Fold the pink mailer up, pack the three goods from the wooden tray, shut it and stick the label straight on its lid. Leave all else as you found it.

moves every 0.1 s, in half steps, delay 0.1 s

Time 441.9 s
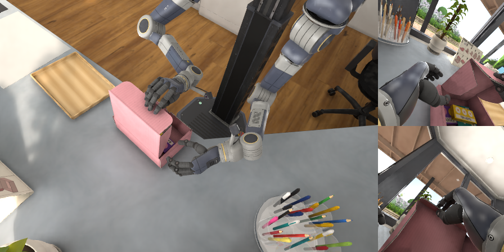C558 R491643349443525422490403477000t516544623i523558626m503557627r486556623l473557608e479657461 L509665329415535538541500591061t515491624i521415625m504415625r488414622l473411609e599674398

L492470534500470500500
L490472531501470502500
L483480523501474502500
L476488515500482500500
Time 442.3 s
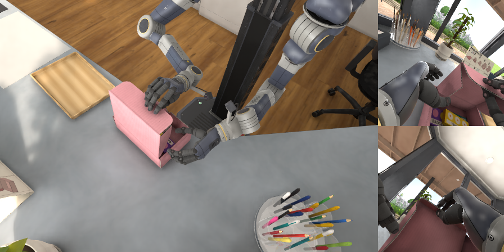C558 R491643349443525422490403477000t516544623i523558626m503557627r486556623l473557608e479657461 L507660334409535520522500598062t515492625i521415625m504415625r488414622l473412609e608675403

Rt501528484i498487495 L476494506500490500500
L476498497
L476502494
L479500494
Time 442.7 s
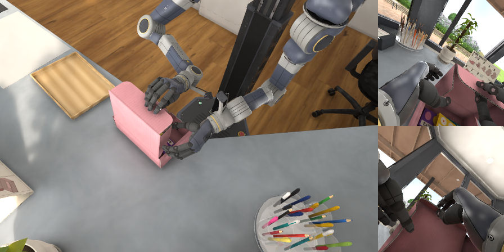C558 R491643349443525422490403477000t516544623i523558626m503557627r486556623l473557608e479657461 L501659334407535514515500599062t515492625i521415625m504415625r488414622l472412609e605675401

L487500498
hold
hold
hold
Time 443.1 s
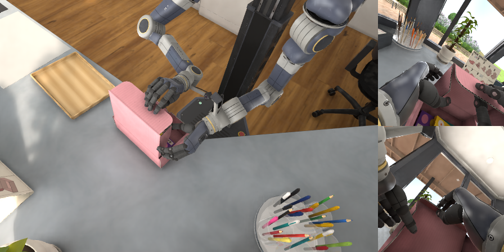C558 R491643349443525422490403477000t516544623i523558626m503557627r486556623l473557608e479657461 L499659334407535514515500599062t515492625i521415625m504415625r488414622l472412609e603675401

hold
hold
L502500499
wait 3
L512498489500500503500
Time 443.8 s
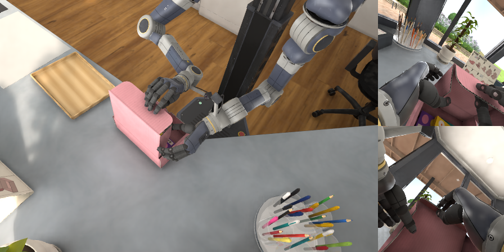C558 R491643349443525422490403477000t516544623i523558626m503557627r486556623l473557608e479657461 L499659333407535515515500599062t515492625i521415625m504415625r488414622l472412609e603675401

L524496479
L526498475
Rt501529483i498486495 L521500476
L517500477t500499500
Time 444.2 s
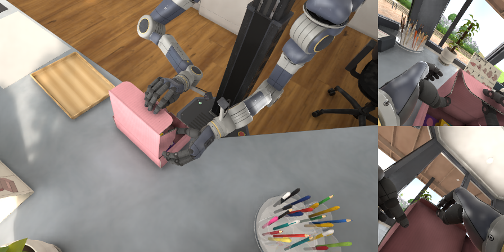C558 R491643349443525422490403477000t516544623i522558626m503557627r486556623l473557608e479657461 L504659329407534514515500599063t515493625i521415625m504415625r488414622l472412609e603675401

L516498478
L513498481t500498500
L510500484
L505500490
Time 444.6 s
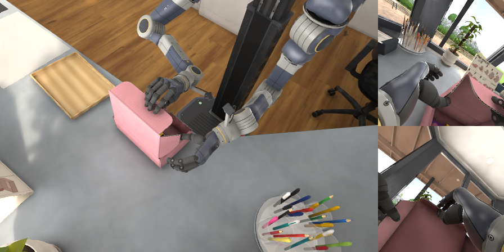C558 R491643349443525422490403477000t516544622i522558626m503557627r486556623l473557608e479657461 L507659324407534514515500599062t515492624i521415625m504415625r488414622l472412609e602675400

hold
hold
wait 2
L501500504
L499500508
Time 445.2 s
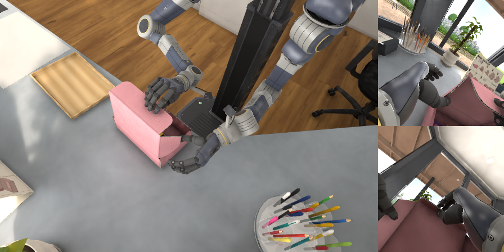C558 R491643349443525422490403477000t516544622i522558626m503557627r486556623l473557608e479657461 L507659324407534514515500599061t515492624i521415625m504415625r488414622l472412609e602675400

L496500514
L492500518t500501500
L487500522
L486498523
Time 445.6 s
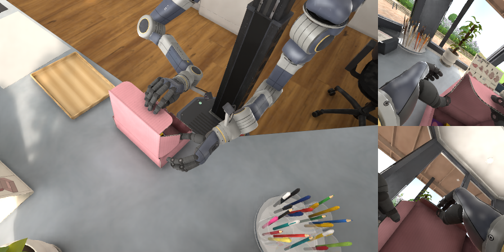C558 R491643349443525422490403477000t516544622i522558626m503557627r486556623l473557608e479657461 L506659327407534514515500599061t515492625i521415625m504415625r488414622l472412609e603675401

L486498520
L489498518
L501498513
L512500511
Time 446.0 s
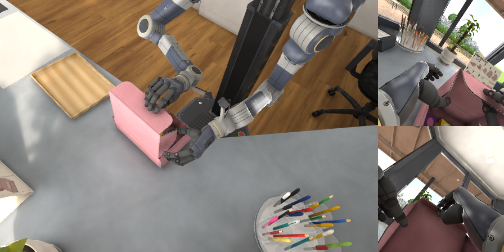C558 R491643349443525422490403477000t516544622i522558626m503557627r486556623l473557608e479657461 L503659331407534514515500599062t515492625i521415625m504415625r488414622l472412609e605675401

L518500511
L521498511
L514498507
hold
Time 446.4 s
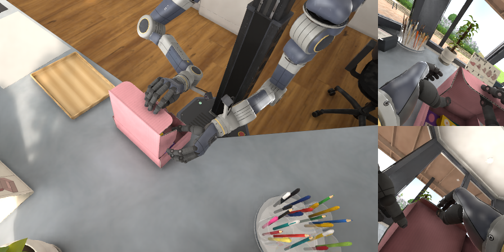C558 R491643349443525422490403477000t516544622i522558626m503557627r486556623l473557608e479657461 L507658333407534514515500599062t515492625i521415625m504415625r488414622l472412609e608675403

hold
L512502489502504499500
L521504479500510497500
L516502470499514498500
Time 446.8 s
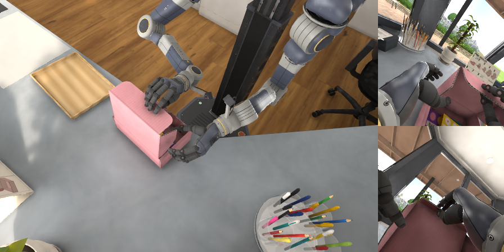C558 R491643349443525422490403477000t516544622i522558626m503557627r486556623l473557608e479657461 L509659331408535517517499598062t515492625i521415625m504415625r488414622l472412609e607675403

L503500468500516500500
L488500468500518500500
L475500474500518500500
L471500488500514500500
